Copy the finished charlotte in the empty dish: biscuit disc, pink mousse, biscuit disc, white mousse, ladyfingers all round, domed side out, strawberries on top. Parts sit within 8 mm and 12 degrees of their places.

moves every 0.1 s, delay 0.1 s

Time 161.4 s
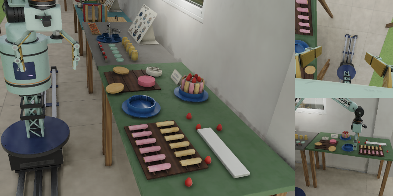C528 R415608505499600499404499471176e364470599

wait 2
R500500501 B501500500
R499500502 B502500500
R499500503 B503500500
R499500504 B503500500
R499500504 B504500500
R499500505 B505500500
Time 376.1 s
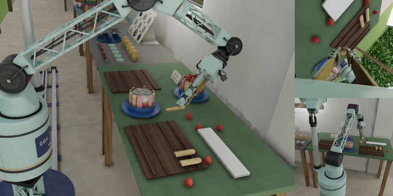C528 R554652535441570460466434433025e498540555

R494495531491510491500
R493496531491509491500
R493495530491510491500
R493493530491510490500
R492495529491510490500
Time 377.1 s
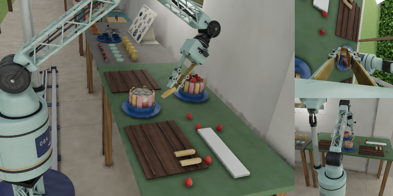C528 R546646567452574453425438479025e486529576

R489497523493511491500
R490498523493511490500
R491498521493511490500
R489498518493511491500
R489497516494512491500
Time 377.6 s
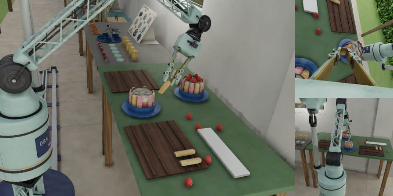C528 R540645580456576451412452505025e479524584

R489497514494512491500
R489498511494512491500
R489499509494512492500
R489499505494511493500
R490500503495511493500
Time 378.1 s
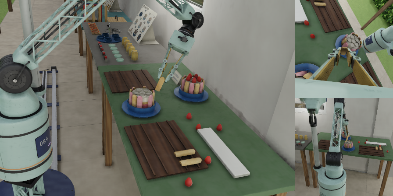C528 R533644586458577451409470530025e474520588

R491500502495510493500
R491500502495510494500
R491500501496509495500
R491500500496509495500
R491500498496508496500
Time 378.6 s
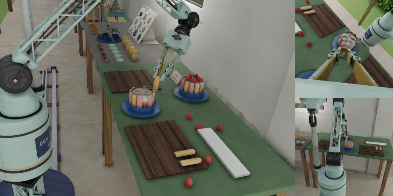C528 R528643587459577451414485549025e470517588

R493501497496507496500
R494501497497507496500
R494501497497507497500
R494502496497506497500
R494505495498504498500
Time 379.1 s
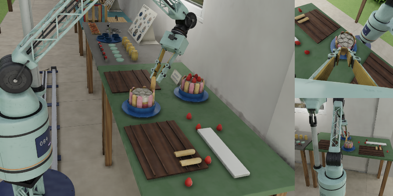C528 R524644585458577451421496561025e469515587

R494507494499503499500
R494509495
R495508496
R497507496500500499500
R498505497
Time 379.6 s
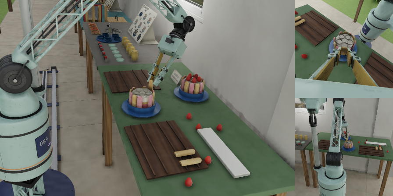C528 R521648582457576452423498564025e469515586

R499502498
R500501499500500500500
hold
hold
hold
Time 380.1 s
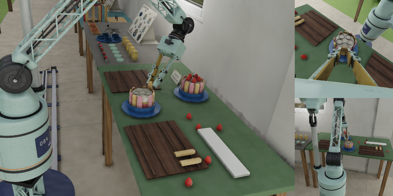C528 R520649582458576452424498564025e469515586

hold
R499500500
R499500499
R499500498
R499500497
R498500498
R499500499
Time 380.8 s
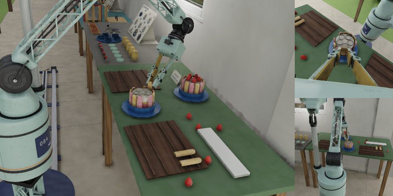C528 R520649581458577452424498564025e468514586

R499501499
R500502499
R500503499
R500505500
R500506500
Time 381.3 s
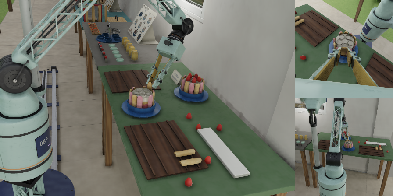C528 R519650580457576452424498564025e469514586

R500505500
R500503500
R500502501
hold
hold
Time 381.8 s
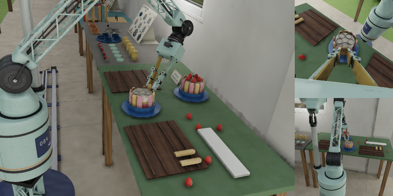C528 R519652580457576451424498564025e470515586

hold
R499500499
R499500499500500500514
R500500499500500500508
R500500500
hold
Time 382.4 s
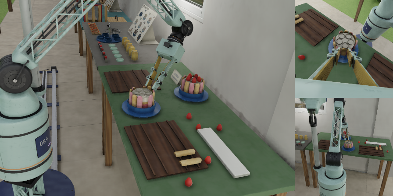C528 R519652580458576452424498564033e469515586

hold
hold
R501496501
R502492503
R504484507
R506480508500498501500
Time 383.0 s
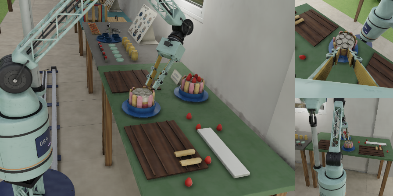C528 R520651581458577452424498564033e469515586

R506484506502494504500
R504492502504490508504
R503498498505489510500
R503500495506488511500
R504502492506488511500
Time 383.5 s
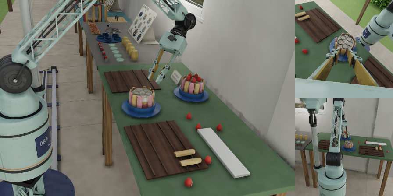C528 R522644583457575451417487554034e469515587

R504502491506489510500
R505502489506489510500
R505502487506489511500
R505503486506489511500
R505502485507489511500
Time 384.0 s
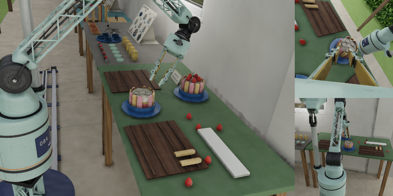C528 R525645577453573450412464531037e473518584

R505502483507489511500
R507503482507490510500
R507503481508491510500
R508503479508491511505
R508503476508490511500
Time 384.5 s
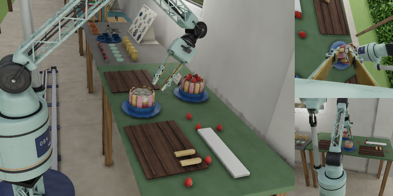C528 R529647568448570451418443507037e479522579

R508502475508490511503
R508501473509491510500
R509503473509491510500
R510504472509491510500
R512505472510492510500
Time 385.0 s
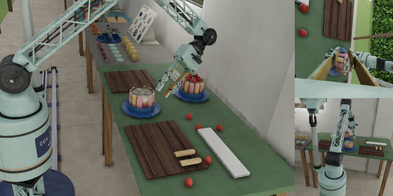C528 R533648554442567454432429481040e485526570

R513505470510492509500
R512504469510491509500
R512504469511491509505
R511505468511491508500
R510504467511492508500
